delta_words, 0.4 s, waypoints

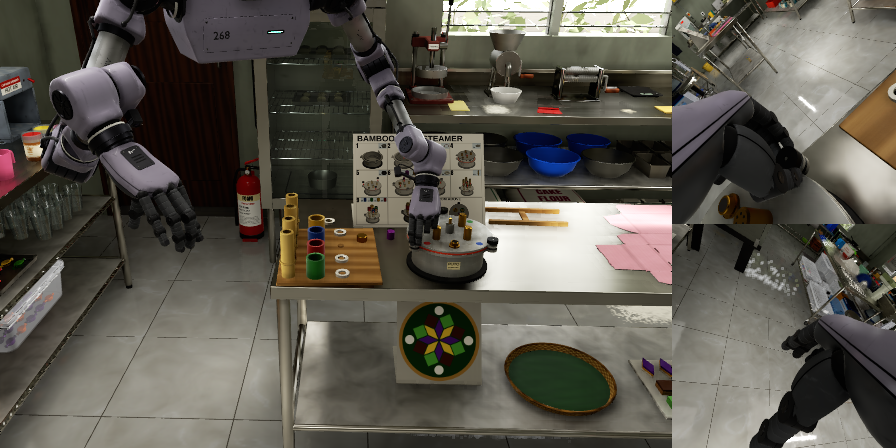R -264 392 812, 0 100 0, 89 0 -45, 96, tips 15 -12 123, 26 105 124, 5 106 125, -16 106 122, -40 102 103. L 212 690 1379, 0 100 0, 20 0 98, 21, tips 17 -29 124, 22 -66 125, 5 -64 124, -12 -43 56, -28 -40 51. Base. Camera 806, 0 43 90, 100 0 0

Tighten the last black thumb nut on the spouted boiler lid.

R right 0 tipaway 0t500500500i500500500r500500500 L near 1 cw 16 close 16t498474490i499516495m500511495r500500500l500500500 B499500500
